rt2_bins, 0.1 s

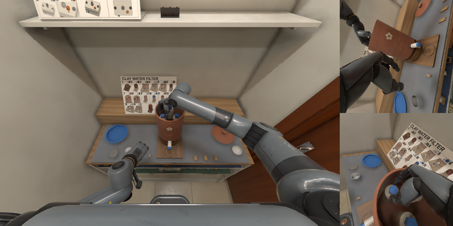R 573 41 329, -30 13 -95, 78 60 -16, 17, tips 17 23 124, 26 69 125, 6 44 75, -13 40 67. L 365 165 253, 34 30 -89, -81 58 -11, 20, tips 17 -21 124, 26 -72 125, 6 -44 74, -13 -40 66. Base. Head 0 50. Camera 127 0 875, 64 0 -77, 0 -100 0

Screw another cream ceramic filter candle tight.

0 128 128 128 128 128 128 223 128 133 128 128 124 128 128 128 128 128 128 128 128 128 128 128 128 128 201 128 128 128 128 128 128 128 128 128 128 128 128 128 128 128 128 128
